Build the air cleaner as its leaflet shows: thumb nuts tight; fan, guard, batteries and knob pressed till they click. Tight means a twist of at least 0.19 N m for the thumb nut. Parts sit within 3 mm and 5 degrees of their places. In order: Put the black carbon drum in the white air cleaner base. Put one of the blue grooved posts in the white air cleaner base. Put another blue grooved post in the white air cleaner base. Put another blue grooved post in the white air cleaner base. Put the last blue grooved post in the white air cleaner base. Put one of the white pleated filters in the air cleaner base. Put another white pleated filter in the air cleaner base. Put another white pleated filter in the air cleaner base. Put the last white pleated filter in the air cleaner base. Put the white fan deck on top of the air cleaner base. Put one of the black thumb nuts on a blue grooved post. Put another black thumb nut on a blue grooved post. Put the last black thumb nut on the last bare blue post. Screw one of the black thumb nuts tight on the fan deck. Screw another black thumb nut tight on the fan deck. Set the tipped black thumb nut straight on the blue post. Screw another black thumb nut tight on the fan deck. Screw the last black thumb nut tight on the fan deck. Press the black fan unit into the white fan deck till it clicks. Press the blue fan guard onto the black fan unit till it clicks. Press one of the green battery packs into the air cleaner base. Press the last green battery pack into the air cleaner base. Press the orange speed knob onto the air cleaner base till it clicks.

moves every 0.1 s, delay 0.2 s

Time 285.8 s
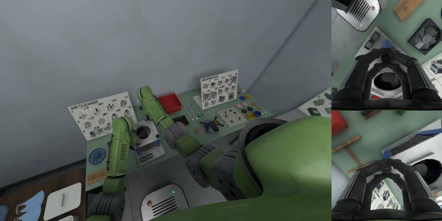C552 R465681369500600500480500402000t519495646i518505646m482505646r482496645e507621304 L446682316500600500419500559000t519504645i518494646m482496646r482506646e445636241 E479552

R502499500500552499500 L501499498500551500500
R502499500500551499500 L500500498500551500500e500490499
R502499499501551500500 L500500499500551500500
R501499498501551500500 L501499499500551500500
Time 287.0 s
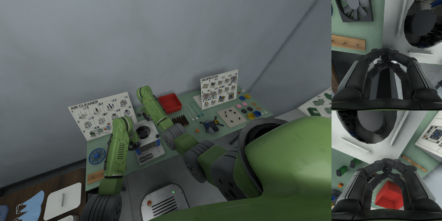C552 R465681370500600500432500574000t519496646i518503646m482506647r482497645e507625305 L446682316500600500595500532000t519502645i518493647m482497645r482506647e445626240 E479552

R502500500500531500500 L501499499501531500500
R502499500501512500500
Lt499480488i500535477m500530480r500465477
Lt499485492i500527484m500522487r500473484
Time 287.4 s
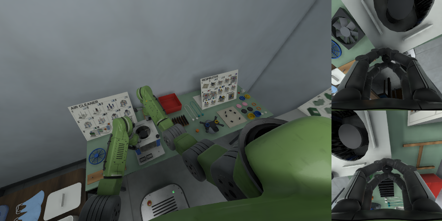C552 R465681370500600500472500596000t519495646i518504646m482506647r482497645e507626305 L446682316500600500599500486000t520502645i518493647m482497645r482506647e445625239 E479552

Lt499490496i500520490m500515493r500480490
Lt499490495m500515492
hold
L502500499
Lr500480489
R502500500500500500500
hold
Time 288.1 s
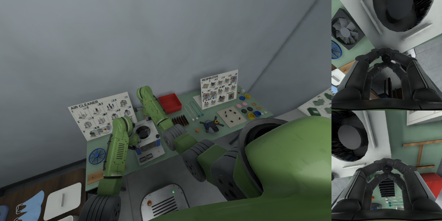C552 R465681370500600500472500596000t519495646i518504646m482506647r482497645e507626305 L446682316500600500599500487000t519503646i518493647m482496646r482506648e445625239 E479552

hold
R502498499500476500500t499522485i500467477m500467477r500528480 L501498499500477500500t499491495i500517491m500514493r500483491
R502497499500452500500t499509493i500484489m500483489r500513492 L501497499500453500500t499500498i500506495m500503497r500494495
R502496500500441500500t499491500i500507499m500504498r500493500 L501496499500441500500t499510500i500493498m500491500r500507498
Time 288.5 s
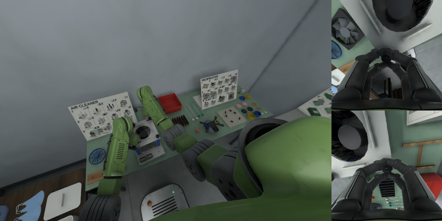C552 R465681370500600500471500596000t519495646i518504646m482506647r482497645e507626305 L446682316500600500599500489000t519503646i518493647m482496646r482506647e445625239 E479552

R502495499500440500500t500485502i500514501m500512500r500486502e500491501 L501495499500440500500t500513501i500488500m500487501r500511500
R502495499500440500500 L501495498500441500500
R502496498500440500500t500492501i500510501 L501496498500441500500r500507501
R501498499500440500500t500498500i500504500 L500498499500440500500
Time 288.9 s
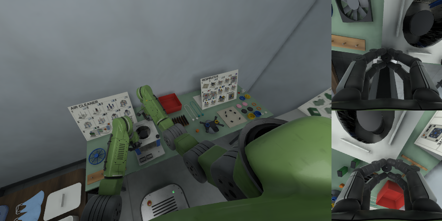C552 R466680370500600500406500534015t519484646i518514646m482515646r482486646e507623304 L446680316500600500568499573016t519516647i518484646m482485646r482515647e445628239 E479552

R500499499500440500500 L500499500500440500500
R500500499500441500500 L500500500500440500500
R500500499500441500500 L500500500500440500500
R500499499500441500500 L501500499500440500500
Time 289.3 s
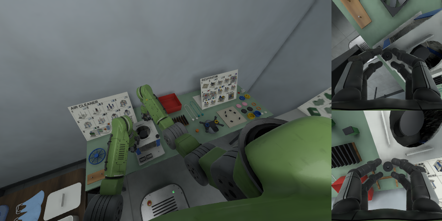C552 R465679370500600500413500451021t519482646i518518646m482518646r482483647e507622304 L446680316500600501489499599020t519518647i518482647m482482647r482518647e445632240 E479552

R500498499500441500500 L501499498500441499500
R501499498500441500500 L501499499500441499500
R501499498500441500500 L500499499500441500500
R501499499500441500500 L500499499500440500500
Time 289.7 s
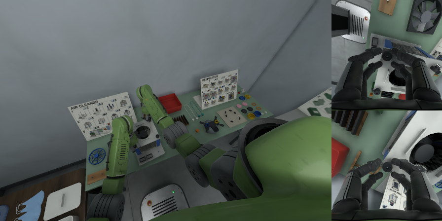C552 R465679370500600500478500402021t519482646i518518646m482518646r482483647e507620304 L446680316500600501418500557020t519518647i518482647m482482647r482518647e445636241 E479552

R500499500500441500500e500490501 L500500499500440500500
R500499499500440500500 L500500499500440499500
R500499499500441501500 L501500500500441499500
R501501498500441500500 L501501499500441500500
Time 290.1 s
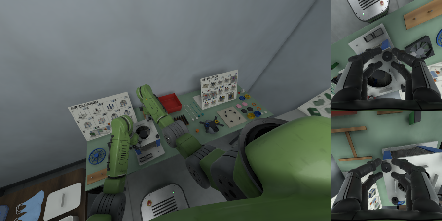C552 R465679370500600500559500419021t519482646i518518646m482518646r482483647e507616304 L446680316500600501403500475020t519518647i518482647m482482647r482518647e445639242 E479552

R501502499500441500500 L500502499500440500500
R500502499500441500500 L500502499500440500500
R500502499500441501500 L500502499500440499500
R501503499500441501500 L500503499500441500500
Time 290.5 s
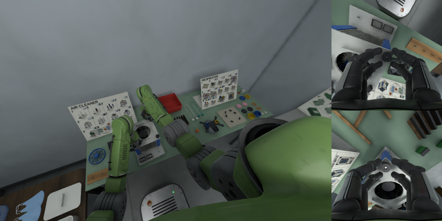C552 R465680370500600500598500480021t519482646i518518646m482518646r482483647e507614305 L446680316500600501446500416020t519518647i518482647m482482647r482518647e445642243 E479552

R501502499500441500500 L500503499500441500500
R501501499501444500500 L501501499500444500500
R500500499500450500500 L501500499500450500500
R501499498500466500500e499492502 L501499499500466500500
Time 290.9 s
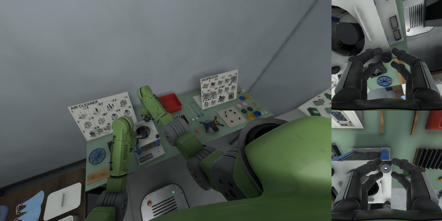C552 R465681370500600500580500560021t519482646i518518646m482518646r482483647e507612304 L446682316500600500527500404020t519518647i518482647m482482647r482518647e445645243 E479552

R500498499500483500500 L500499499500482500500
R501499499500493500500
L500499499501498500500
hold
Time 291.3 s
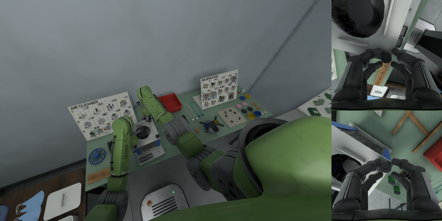C552 R465681370500600500549500587021t519482646i518518646m482518646r482483647e507610305 L446682316500600500564500424020t519518647i518482647m482482647r482518647e445646244 E479552

L501500499500500500500
hold
hold
R500499499500501500500t500502500i500498500m500497500r500503500 L500499499500501500500t500497500i500503500m500503500r500497500
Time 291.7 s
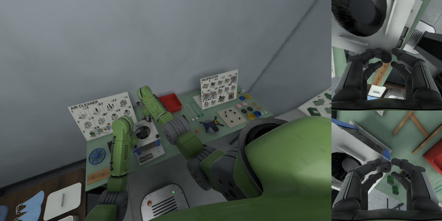C552 R466681370500600500548500588021t519482646i518518646m482518646r482483647e507610305 L446682316500600500565500424020t519518647i518482647m482482647r482518647e445646244 E479552

R500499499500505500500t500505500i500495500m500495500r500505500 L500499499500506500500t500494500i500505500m500505500r500495500
R500499498500522500500r500505500 L500499498500522500500i500505500m500505500r500495500
R501499498501540500500t500505500i500495500m500495500r500505500 L500499498500539500500t500494500i500505500m500505500r500494500
R501500499501549500500t500505500i500495500m500495500r500505500 L501499499500549500500t500495500i500505500m500505500r500494500
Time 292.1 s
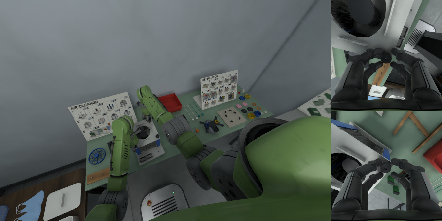C552 R465681370500600500553500585014t519485646i518515647m482515647r482486647e507610305 L446682316500600500560500420012t519514647i518485647m482486647r482515647e445646244 E479552

R501500499500551500500t500505500i500495500m500495500r500505500 L501499499500551500500t500495500i500505500m500505500r500494500e500492499
R501499499500551500500t500505500i500495500m500495500r500505500 L500499499500551500500t500495500i500505500m500505500r500494500
R501499499500551500500t499500500i500495500m500495500r500505500 L500499499500551500500i500505500m500503500r500495500
R500499499500551500500t500499500i500495500m500495500 L501499500500551500500t500497499i500505498m500505498r500495498
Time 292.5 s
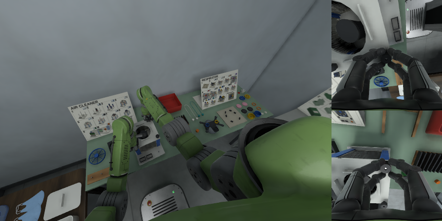C552 R466682370500600500595500532003t519491647i518510647m482509647r482491647e507613304 L446682316500600500496500400001t519507647i518491647m482491647r482509647e445643243 E479552

R500499500501551500500t500510495i500486493m500486493r500514493 L501500499500551500500t500488494i500517492m500517492r500483491
R501499500501551500500t500521489i500475484m500473483r500527483 L501500499500551500500t500479488i500529483m500528483r500471482
R501500499500551500500t500527484i500467476m500464474r500536474 L502499499500551500500t499474483i500536475m500535475r500463474
R501499499500551500500i500468477m500465475 L502499499500551500500
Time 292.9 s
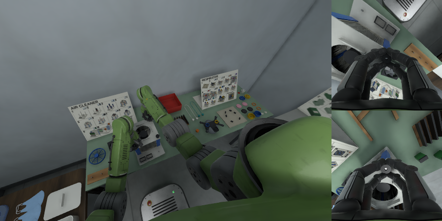C552 R466682370500600500588500452000t518493646i518504645m482506646r482495646e507616304 L446682316500600500424500435000t519504646i518494646m482495646r482506646e445641242 E479552

R501498500501551500500 L502499499500551500500
R502498500501551500500 L501499499500551500500t500476484
R502499500500552500500 L501499498500551500500m500532477
R502499500500552500500 L501499498500551500500
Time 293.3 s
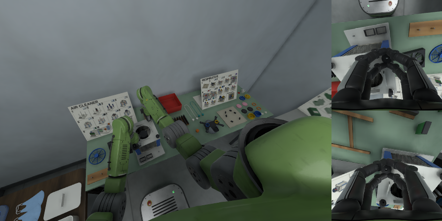C552 R465682369500600500542500409000t518495645i518504645m482506646r482496646e507619304 L446682316500600500400500493000t518503646i518494646m482497645r482504646e445638242 E479552

R502499500500551500500 L502500499500551500500
R502499500500551500500 L502500499500551500500t500477485m500531478
R502498500501551500500 L501499498501551500500
R502499500501551500500 L501499499501551500500
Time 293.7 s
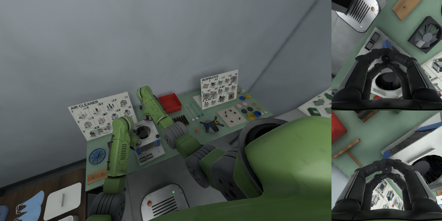C552 R465682369500600500470500404000t518495645i518504645m482506646r482496646e507621304 L446682316500600500421500562000t519502645i518494646m482498644r482505646e445636241 E479552

R502499499500551500500 L501499499501551501500
R502499499500551500500 L501499499500551501500e500489499
R502499500500551500500 L501499499500551500500r500463473
R502499499500551500500 L501499500500551500500
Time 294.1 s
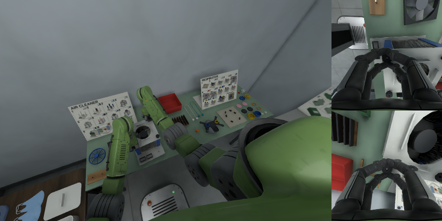C552 R465681370500600500414500449000t518495645i518504645m482506646r482496646e507623304 L446682316500600500483500599000t519502645i518493646m482498644r482506647e445633240 E479552

R502499499500551500500 L501500500500551500500
R501499499500551500500 L501500499500551500500
R501499500500551500500 L501499499501551500500
R501499500500551501500 L502499500501551500500
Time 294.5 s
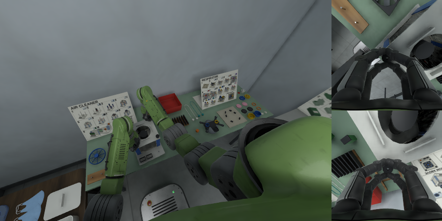C552 R466681370500600500402500519000t518494645i518504645m482505646r482496646e507624305 L446682316500600500553500585000t519502645i518493646m482498644r482506647e445629240 E479552

R501499500501551501500r500534476 L502499499500551500500
R501499500501552500500 L502499499500551500500
R501499501500548500500 L502500499500548500500
R502499501500531500500 L502500499500531500500
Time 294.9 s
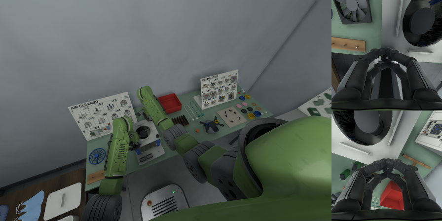C552 R466682370500600500447500585000t518494645i518504645m482505646r482496646e507626304 L446681317500600500598500519000t519502645i518493646m482498644r482506647e445627239 E479552

L502499499500512500500
hold
hold
R502498500501476500500t500524485m500466476r500533476 L501498499500476500500t499478485r500463473
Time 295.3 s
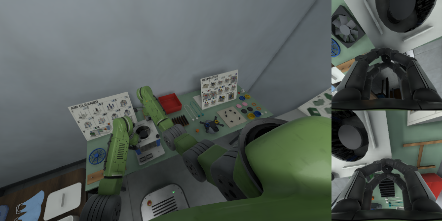C552 R466682370500600500472500596000t519494645i518504645m482505646r482496646e507626305 L446682317500600500600500491000t519502645i518493646m482498644r482506647e445625239 E479552

R502496500500453500500t500516490i500478485m500475484r500524484 L501497499500453500500t499486491i500526483m500521486r500473482
R502496500500441500500t500500498i500497497m500496496r500503496 L501496499500441500500t500502498i500506495m500501497r500494494
R502495499500440500500t500489501i500512501m500511500r500488500 L501496498500440500500t500514501i500490500m500486502r500509499
R502496499500439500500t500487502i500515502m500512501r500487501e500491501 L501496498500440500500t500513501i500488501m500484503r500513500
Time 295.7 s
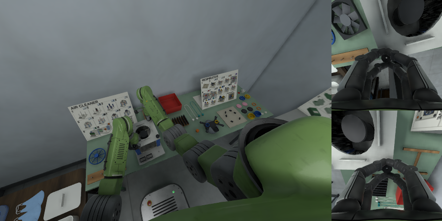C552 R465681370500600500428500570000t519495644i518503644m482506646r482495645e507625304 L446681316500600500590499543000t519505645i518494645m482498643r482506646e445628239 E479552

R502496499500440500500i500512502r500489502 L501496499500440500500t500510502m500487503r500510501
R501498499500441500500 L501498500500440500500
R500499499500441500500 L500499500500440500500
R500500499500440500500 L500499500500440500500
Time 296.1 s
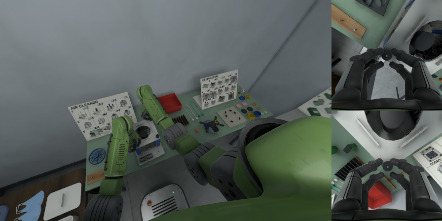C552 R465679370500600500400500492019t519482646i518518646m482517646r482483646e507622304 L446680316500600501526499596019t519518647i518483646m482483646r482517646e445631240 E479552

R500499499500440500500 L500499499500441500500
R501499499500441500500 L501500498500441500500
R501499498500441500500 L501500499500440499500
R501499498500441500500 L501500499500440499500
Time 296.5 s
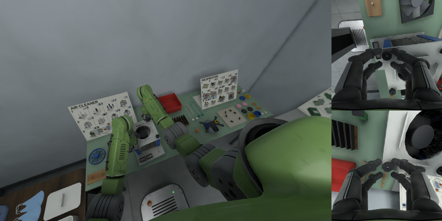C552 R466680370500600500441500420020t519482646i518518646m482517646r482482646e507620304 L446680316500600501445499583020t519518647i518482646m482482646r482517646e445635240 E479552

R500499499501441500500 L500499499500441500500
R500499499501441500500 L500499499499441500500
R500499499500441500500 L500499499500440500500
R501499499500441500500e499489502 L500499500500440500500
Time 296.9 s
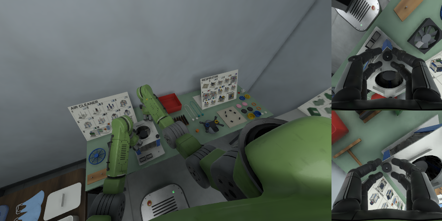C552 R465679370500600500521500402020t519482646i518518646m482517646r482482646e507618304 L446680316500600500401500513020t519518647i518482646m482482646r482517646e445638242 E479552

R501499499500441500500 L501500499500441500500
R501501499500441500500 L500501499500441499500
R500502499500441500500 L500502499500440500500
R500502499500441500500 L500503499500440500500
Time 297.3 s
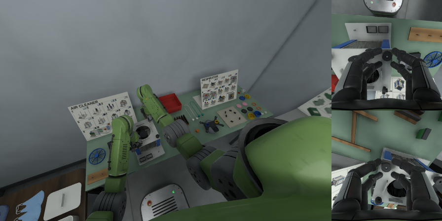C552 R466680370500600500587500451020t519482646i518518646m482517646r482482646e507615304 L446680316500600500425500434020t519518647i518482646m482482646r482517646e445641243 E479552

R500502499500441500500 L501503499500441500500e500503501
R501502499500440500500 L500503499500441500500
R501502498500441501500 L500502499500441500500
R501501498500444501500 L500500499501443500500
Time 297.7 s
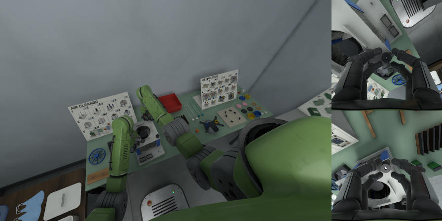C552 R465681370500600500597500522020t519482646i518518646m482517646r482482646e507612305 L446681316500600500490500401020t519518647i518482646m482482646r482517646e445643243 E479552

R501500499500451500500 L501500499501450500500
R500499499500466500500 L501500499500466500500
R500499499500482500500 L501499499500483500500
L500499499500493500500
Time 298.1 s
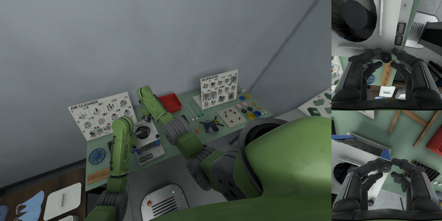C552 R466682370500600500553500585020t519482646i518518646m482517646r482482646e507610305 L446682316500600500564500423020t519518647i518482646m482482646r482517646e445645244 E479552

R501499499500498500500 L500499499
hold
hold
R500499499501502500500t500502500i500498500m500498500r500502500 L500499499500501500500t500497500i500502500m500502500r500498500
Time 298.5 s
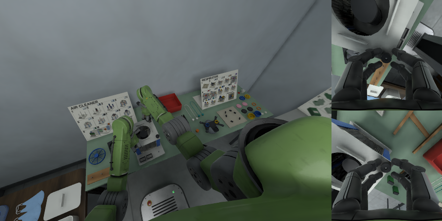C552 R466681370500600500547500588020t519482646i518518646m482517646r482482646e507610305 L446682316500600500569500427020t519518647i518482646m482482646r482517646e445645244 E479552

R501499499501506500500t500505500i500495500m500495500r500505500 L500499499500505500500t500495500i500505500m500504500r500496500
R501499499500522500500 L500499499500522500500t500495500m500504500
R501499499500539500500t500505500i500495500m500495500r500505500 L501499499500540500500t500495500i500505500m500504500r500496500
R500499499500549500500t500505500i500495500m500495500r500505500 L501500498500549500500t500495500i500505500m500504500r500496500
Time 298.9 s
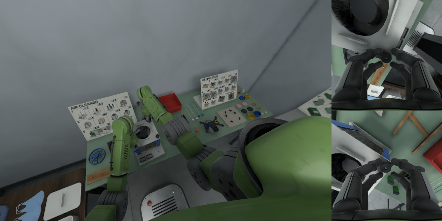C552 R466681370500600500559500581013t519486646i518515647m482514647r482486647e507611304 L446681316500600500559500419012t519513647i518486647m482485646r482514646e445645244 E479552

R500500498500551500500t500505500i500495500m500495500r500505500 L500500499500551500500t500495500i500505500m500504500r500496500
R501500499500551500500t500505500i500495500m500495500r500505500 L500500499500551500500t500495500i500505500m500505500r500496500
R501499499500551500500t500499500i500495500m500495500r500505500 L500499499500551500500t500495500i500505500m500505500r500496500
R501499499501551500500i500495500m500496500r500504500e500503501 L501499499500551500500i500505500m500505500r500496500
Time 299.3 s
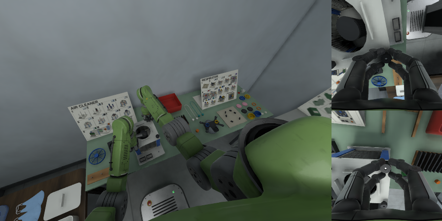C552 R466682370500600500595500532003t519491647i518510647m482509647r482491647e507613304 L446682316500600500501500400001t519508647i518490647m482489646r482511646e445643243 E479552

R500499499501551500500t500510496i500487494m500487494r500513494 L501499499500551500500m500505500r500496500
R500499499500551500500t500521490i500475485m500474484r500525484 L501500499500551500500t500495498i500506497m500504498r500496498
R500499500500551500500t500527484i500467476m500464474r500534475 L501500499500551500500t500487493i500518491m500515492r500484492e500491498
R501499501500551500500t500526484 L501499499500551500500t500478487i500530481m500526483r500472483
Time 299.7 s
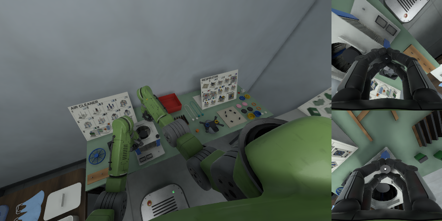C552 R466682370500600500592500461000t519493646i518504646m482506647r482495646e507615304 L446681317500600500434500425000t519506648i518493648m482494647r482508647e445641243 E479552

R501498500501551500500 L502499499500551500500t500473483i500537474m500534476r500465476
R502498500501551500500 L502499499500551500500i500537474
R502499500500552500500 L502499498500551500500
R502499500500551500500 L501499498500551500500m500532477
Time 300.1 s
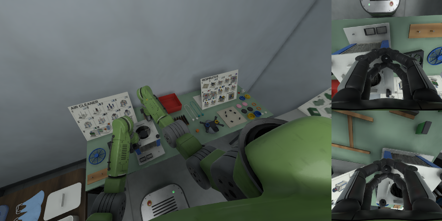C552 R466682370500600500542500409000t519495646i518504646m482506646r482496645e508618304 L446682316500600500401500489000t519503646i518494647m482496645r482506646e446638242 E479552

R502499500500551500500 L501500499500551500500
R503499500500551500500 L501500499500551500500
R503499500500551500500 L502500498501551500500
R503499500500551500500 L501499498501551501500t499477484
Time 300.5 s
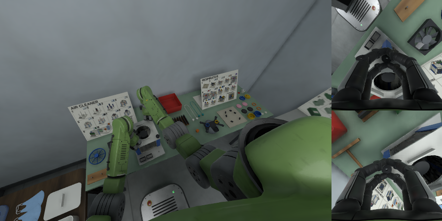C552 R465682369500600500471500404000t519495646i518504646m482506646r482496645e507620304 L446682316500600500418500558000t519502645i518494646m482498644r482506645e445635241 E479552

R503499499500551500500 L501499499500551501500
R502499499500552500500 L501499499500551500500
R501499499500552500500 L501499499500551500500m500531478
R501499499500551500500 L501499499500551500500
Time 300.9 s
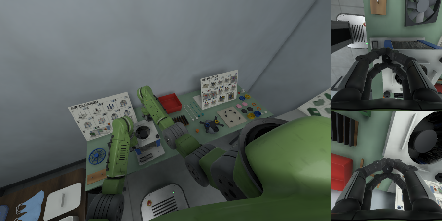C552 R466681370500600500410500457000t519495646i518504646m482505646r482497645e507622304 L446682316500600500487500599000t519503646i518494647m482497644r482507646e445633240 E479552

R501499499500551500500m500467476r500530478 L501499500500551500500
R500499499500551500500m500466476 L501499500500551500500
R500499500500551500500 L501500500501551500500
R501499500500551500500r500530479 L502499499501552500500
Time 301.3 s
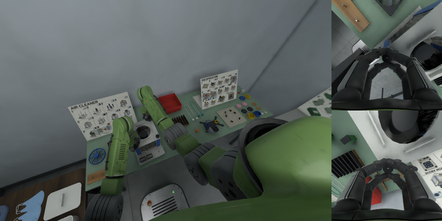C552 R466681370500600500402500519000t519495646i518504646m482505646r482498644e507624305 L446682316500600500548500588000t519503646i518494647m482497644r482507646e445630240 E479552

R501499501500551500500 L502499499500551500500
R501499501501551500500 L502499499500551500500
R501499501501548500500 L502499499500548500500
R502499500500531500500 L502499499500531500500
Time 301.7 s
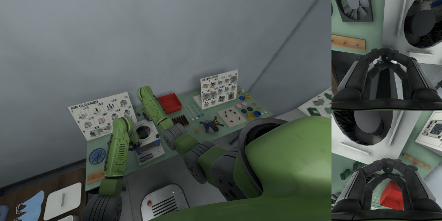C552 R466682370500600500439500580000t519495646i518504645m482506646r482498644e507625305 L446682317500600500594500533000t519502646i518494647m482497644r482507646e445627240 E479552

R503499500500512500500m500464474 L502499499500512500500
hold
Lt499481489i500530481m500524485r500472483
R502499500500496500500t499524485i500468477m500464474r500529479 L501499499500496500500t499483490i500528483m500521487r500475485
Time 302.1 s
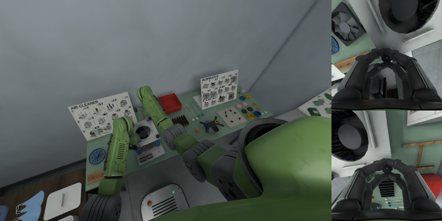C552 R465681370500600500472500596000t519495646i518504645m482507647r482498644e507626304 L446682316500600500600500496000t519503646i518494647m482497644r482506646e445626239 E479552

R503498500500476500500t499516490i500477485m500473483r500520487 L501498499500476500500t499490494i500519489m500514492r500483490
R503497499500455500500t500500497i500497496m500494494r500500498 L501497499500455500500t499504499i500502497m500498499r500499498
R503496499500443500500t500489501i500512501m500509499r500486503 L501496499500443500500t499513501i500490500m500487502r500510501e500503502
R503495499500440500500t500488501i500513501m500511500r500485503 L502496499500441500500t500513501i500488501m500487502r500511501
